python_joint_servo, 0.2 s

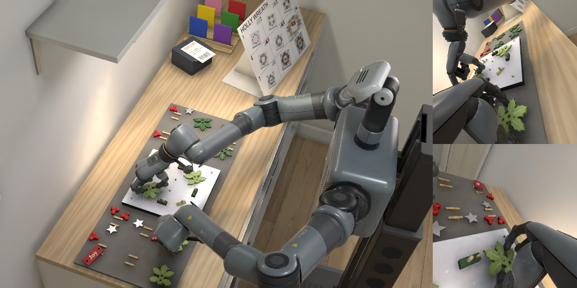R joints 56 20 -54 86 36 -70 37, 634 85 36, 0 0 -100, 86 51 1, 24, tips 17 19 108, 26 73 109, 6 45 63, -14 43 56. L joints 84 90 -98 118 122 -36 -44, 507 239 26, 0 0 -100, -38 92 0, 34, tips 17 -12 123, 27 -81 125, 6 -44 75, -13 -40 67. Torso joints 555. Base. Camera 242 1154 1486, 12 -67 -73, -96 -26 7
right.servo_j([0.979, 0.344, -0.938, 1.507, 0.621, -1.215, 0.644])
right.gripper.move(0.024)
right.move_thumb(0.017, 0.019, 0.108)
right.move_index(0.026, 0.073, 0.109)
right.move_middle(0.006, 0.045, 0.063)
right.move_ring(-0.014, 0.043, 0.056)
left.servo_j([1.460, 1.578, -1.710, 2.055, 2.128, -0.622, -0.767])
left.gripper.move(0.034)
left.move_thumb(0.017, -0.012, 0.123)
left.move_index(0.027, -0.081, 0.125)
left.move_middle(0.006, -0.044, 0.075)
left.move_ring(-0.013, -0.040, 0.067)
torso.move(0.555)
base.move(0.000, 0.000, 0.000)

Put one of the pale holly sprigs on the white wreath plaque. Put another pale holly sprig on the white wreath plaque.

right.servo_j([0.971, 0.342, -0.943, 1.503, 0.615, -1.207, 0.644])
right.gripper.move(0.009)
right.move_thumb(0.018, 0.026, 0.106)
right.move_index(0.025, 0.066, 0.107)
right.move_ring(-0.013, 0.043, 0.056)
left.servo_j([1.461, 1.576, -1.711, 2.057, 2.125, -0.622, -0.763])
left.move_thumb(0.017, -0.011, 0.123)
left.move_middle(0.006, -0.045, 0.075)
